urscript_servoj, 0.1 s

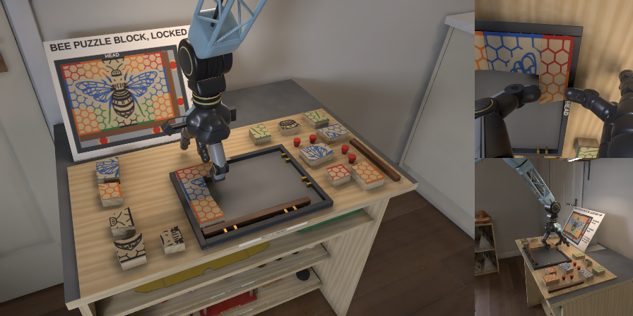R joints -2 53 -8 90 10 37 8, 797 -38 38, 1 0 -100, 95 -32 1, 35, tips 0 -31 158, 30 108 170, 0 27 160, -30 108 170. Torso joints 505. Camera 263 371 591, 58 -54 -62, -68 -74 1
servoj([-0.0417, 0.9199, -0.1366, 1.5760, 0.1776, 0.6498, 0.1458])
rq_move(196)
set_thumb([0.000, -0.031, 0.158])
set_index([0.030, 0.108, 0.170])
set_middle([0.000, 0.027, 0.160])
set_ring([-0.030, 0.108, 0.170])
set_torso([0.505])

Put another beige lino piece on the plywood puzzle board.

servoj([-0.0423, 0.9189, -0.1370, 1.5772, 0.1775, 0.6485, 0.1463])
rq_move(221)
set_thumb([0.000, -0.016, 0.151])
set_index([0.030, 0.102, 0.173])
set_middle([0.000, 0.003, 0.147])
set_ring([-0.030, 0.102, 0.174])
